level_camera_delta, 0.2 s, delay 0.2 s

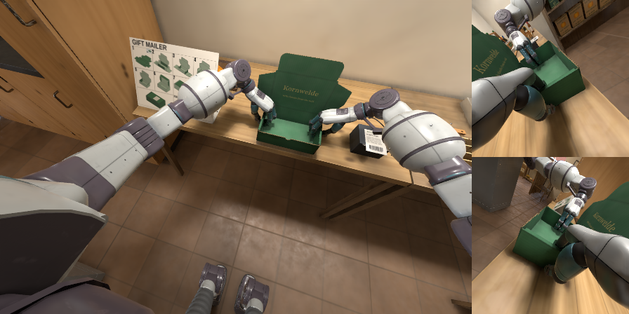R 367 628 494, -18 98 5, -93 -19 30, 3, tips 22 46 151, 31 69 154, 6 70 154. L 120 634 575, 4 100 -2, -95 5 30, 4, tips 23 -55 151, 30 -79 154, 7 -80 153. Base. Head 18 59. Camera 1436, 0 86 51, 100 0 0

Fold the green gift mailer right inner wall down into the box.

R517500522500499499497t502520492i499486495m500492496 L517501518501498500497t503479490i500511497m499507497 B500500500
